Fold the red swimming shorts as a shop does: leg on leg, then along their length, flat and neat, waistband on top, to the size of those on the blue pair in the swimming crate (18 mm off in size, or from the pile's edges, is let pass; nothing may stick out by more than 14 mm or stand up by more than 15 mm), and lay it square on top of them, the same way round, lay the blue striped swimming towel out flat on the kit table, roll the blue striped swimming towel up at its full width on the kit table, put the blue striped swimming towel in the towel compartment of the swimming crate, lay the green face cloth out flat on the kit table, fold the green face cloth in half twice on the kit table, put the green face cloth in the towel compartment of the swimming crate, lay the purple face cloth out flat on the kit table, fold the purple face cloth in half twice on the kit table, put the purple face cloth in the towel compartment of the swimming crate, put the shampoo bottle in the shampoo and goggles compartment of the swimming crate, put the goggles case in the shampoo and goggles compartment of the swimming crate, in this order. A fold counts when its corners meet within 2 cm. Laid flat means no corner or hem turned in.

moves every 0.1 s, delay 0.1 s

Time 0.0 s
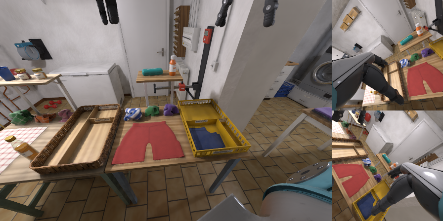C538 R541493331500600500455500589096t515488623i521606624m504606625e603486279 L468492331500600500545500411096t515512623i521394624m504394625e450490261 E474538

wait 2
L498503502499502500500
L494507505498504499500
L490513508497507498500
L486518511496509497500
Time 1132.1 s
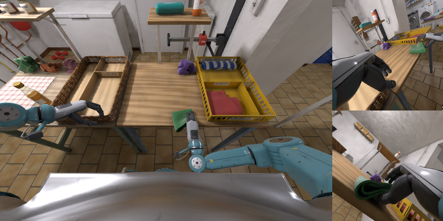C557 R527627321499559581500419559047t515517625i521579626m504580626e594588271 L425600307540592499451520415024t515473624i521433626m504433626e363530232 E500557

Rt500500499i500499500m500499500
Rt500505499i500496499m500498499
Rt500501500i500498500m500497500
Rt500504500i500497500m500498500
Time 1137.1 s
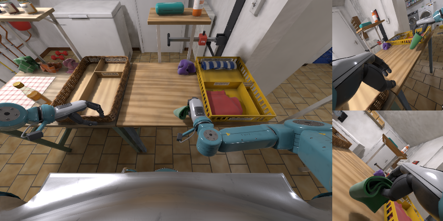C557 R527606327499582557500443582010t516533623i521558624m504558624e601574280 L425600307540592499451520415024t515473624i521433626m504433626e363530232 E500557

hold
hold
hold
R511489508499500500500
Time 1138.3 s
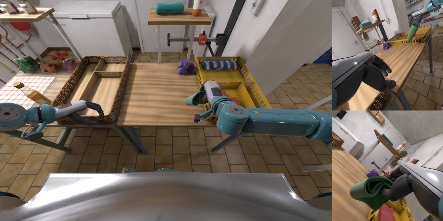C557 R542591337499585553500447585010t516533623i521557624m504558624e615559278 L425600307540592499451520415024t515473624i521433626m504433626e363530232 E500557

R505495504
R502497502499500500500
hold
R500500500
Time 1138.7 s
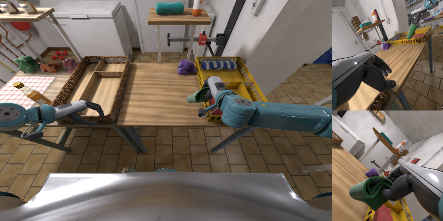C557 R544589339499587550500450587010t516533623i521557624m504558624e616556278 L425600307540592499451520415024t515473624i521433626m504433626e363530232 E500557

Ri499494498
hold
hold
hold
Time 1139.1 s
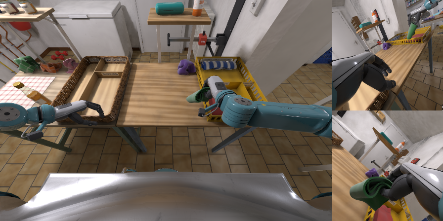C557 R544589339499587550500450587010t515533623i521557624m504558624e616556278 L425600307540592499451520415024t515473624i521433626m504433626e363530232 E500557

B502500500
B509500500
B522500500
B537500501
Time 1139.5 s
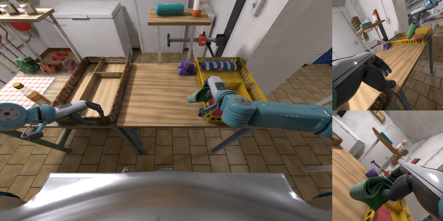C557 R544589339499586550500450586010t515533623i521557624m504558624e616556277 L425600308540592499451520415024t515473624i521433626m504433626e363531231 E500557

B549500501
B556500500
B556500500
B550500501
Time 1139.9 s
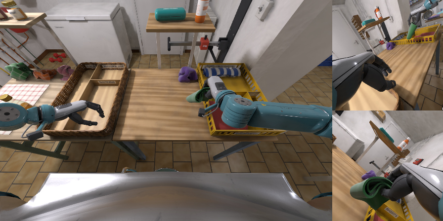C557 R544589339499587550500450587010t515533623i521557624m504558624e616556274 L425600307540592499451520415024t515473624i521433626m504433626e363530228 E500557

B539500501
B525499500
B510499500
hold
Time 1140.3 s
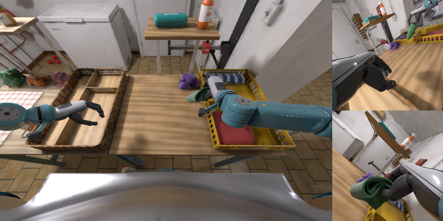C557 R544589339499587550500450587010t515533623i521557624m504558624e616556276 L425601307540592498451520415024t515473624i521433626m504433626e363530230 E500557

hold
hold
hold
hold
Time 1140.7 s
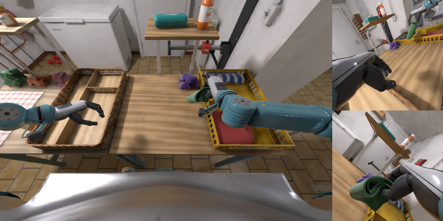C557 R544589339499587550500450587010t515533623i521557624m504558624e616556277 L425600307540592499451520415024t515473624i521433626m504433626e363530232 E500557

hold
hold
hold
hold
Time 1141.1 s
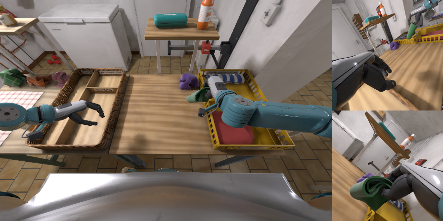C557 R544589339499587550500450587010t515533623i521557624m504558624e616556278 L425600307540592499451520415024t515473624i521433626m504433626e363530232 E500557

hold
hold
hold
hold
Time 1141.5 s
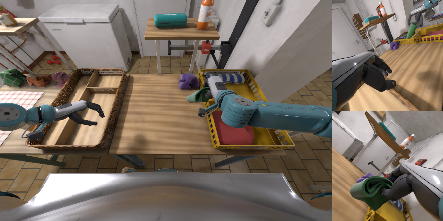C557 R544589339499587550500450587010t515533623i521557624m504558624e616556278 L425600307540592499451520415024t515473624i521433626m504433626e363530232 E500557

hold
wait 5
R521500508
R541500516
R550501519
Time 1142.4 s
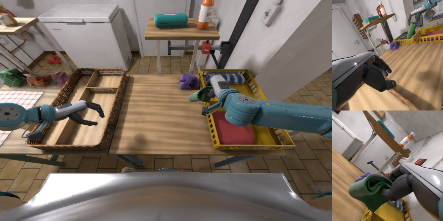C557 R550589341500587550500450587010t516533623i521557624m504558624e619554275 L425600307540592499451520415024t515473624i521433626m504433626e364530231 E500557

R549501519
R546500518
R545500518
R543500517
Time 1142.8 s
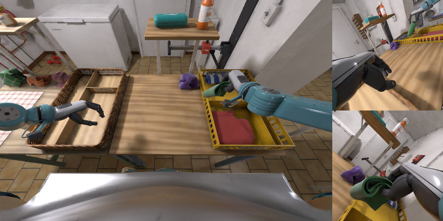C557 R569589349499587550499450587010t515533623i521557624m504558624e628547263 L425600307540592499451520415024t515473624i521433626m504433626e363530232 E500557

R541500516
R539500515
R538500515
R537500514
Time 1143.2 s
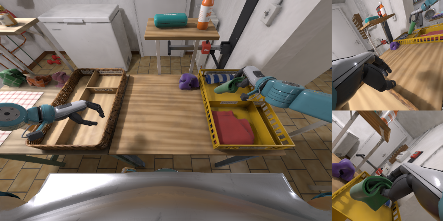C557 R587590356499587550500450587010t515533623i521557624m504558624e631542256 L425600307540592499451520415024t515473624i521433626m504433626e363530232 E500557

R534500514e502493497
R533500513
R531500512
R529500511
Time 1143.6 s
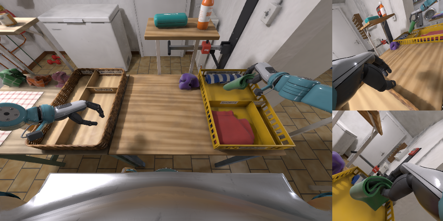C557 R601590362499587550499450587010t515533623i521557624m504558624e632539254 L425600307540592499451520415024t515473624i521433626m504433626e363530231 E500557

R527500511
R525500511
R524500510
R523500509
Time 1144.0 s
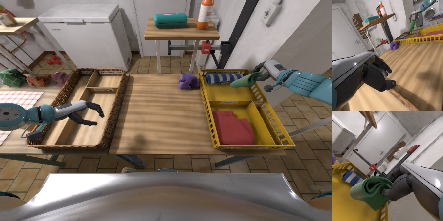C557 R612590367499587550499450587010t515533623i521557624m504558624e632539255 L425600307540592499451520415024t515473624i521433626m504433626e363530231 E500557

R521500508
R519500507
R517500506
R514501506
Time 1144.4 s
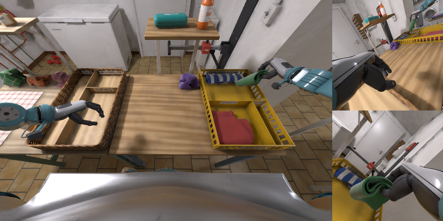C557 R621590370499587550500450587010t515533623i521557624m504558624e631539257 L425600307540592499451520415024t515473624i521433626m504433626e363530231 E500557

R513500506
R512500505
R510499504
R507500503
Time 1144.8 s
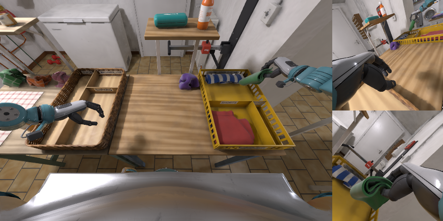C557 R627590373499587550500450587010t515533623i521557624m504558624e630537260 L425600307540592499451520415024t515473624i521433626m504433626e363530231 E500557

R506500502500501499500
R505500501
R503500500500500500500
hold
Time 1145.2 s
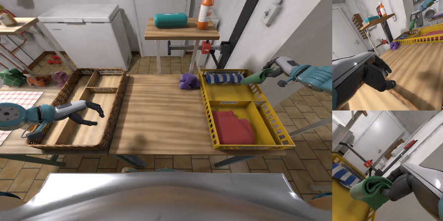C557 R629590374500587550500450587010t515533623i521557624m504558624e630537261 L425600307540592499451520415024t515473624i521433626m504433626e363530231 E500557

R500500501
hold
R500500500
hold
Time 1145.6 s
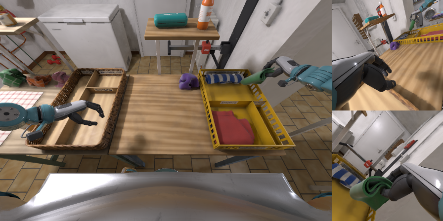C557 R629590374500587550500450587010t515533623i521557624m504558624e630536261 L425600307540592499451520415024t515473624i521433626m504433626e363530231 E500557

hold
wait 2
R500500499
hold
R500500499
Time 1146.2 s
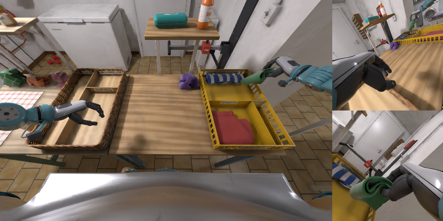C557 R629590374500587550500450587010t515533623i521557624m504558624e630536261 L425600307540592499451520415024t515473624i521433626m504433626e363530231 E500557

hold
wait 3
R498511511501500500500
R496522522502500500500
R495528526502500500500
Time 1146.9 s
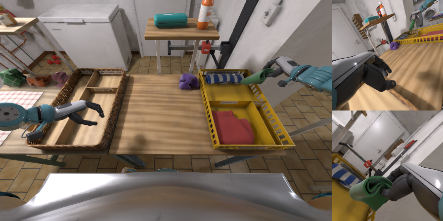C557 R629591375500586551500449586010t515533623i521557624m504558624e629538263 L425600307540592499451520415024t515473624i521433626m504433626e363530232 E500557

R496524524503500500500
R497522520503500500500
R497521517503500500500
R498520514503500499500
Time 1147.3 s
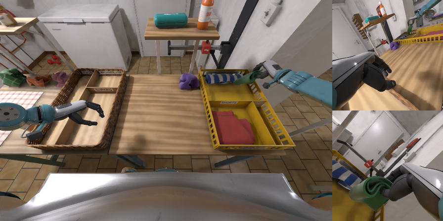C557 R627602385499584554500446584010t515533623i521557624m504558624e622549273 L425600307540592499451520415024t515473624i521433626m504433626e363530232 E500557

R498519511503501499500
R499516508503501500500
R499514504503500500500
R500513501503500500500
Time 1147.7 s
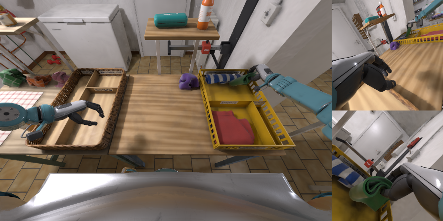C557 R626610390500582557500443582010t515533623i521558624m504558624e615557278 L425600307540592499451520415024t515473624i521433626m504433626e363530231 E500557

R500512499
R500510498501500500500i500493498
R500508496501500500500
R500507493502500500500
